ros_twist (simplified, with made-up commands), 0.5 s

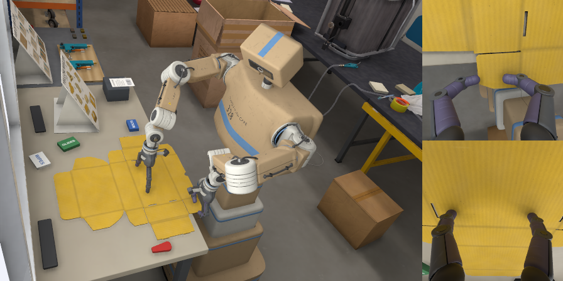R 451 -41 815, 10 0 -100, 1 100 0, 126, tips 0 -76 145, 0 75 146. L 288 156 800, 13 -14 -98, -1 -99 13, 37, tips 0 25 130, 0 -29 131. Base. Camera 862 961 1942, -44 -64 -62, -89 41 21

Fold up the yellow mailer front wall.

right_twist: {linear: {x: 0.001, y: 0.000, z: 0.000}, angular: {x: 0.00, y: 0.00, z: 0.00}}
right_gripper: {position: 0.119}
right_thumb: {thumb_x: 0.000, thumb_y: 0.002, thumb_z: 0.000}
right_index: {index_x: 0.000, index_y: 0.000, index_z: 0.000}
left_twist: {linear: {x: 0.001, y: -0.012, z: 0.050}, angular: {x: 0.00, y: 0.00, z: 0.00}}
left_gripper: {position: 0.025}
left_thumb: {thumb_x: 0.000, thumb_y: 0.000, thumb_z: 0.000}
left_index: {index_x: 0.000, index_y: 0.008, index_z: -0.002}
cmd_vel: {linear: {x: 0.000, y: 0.000}, angular: {z: 0.000}}
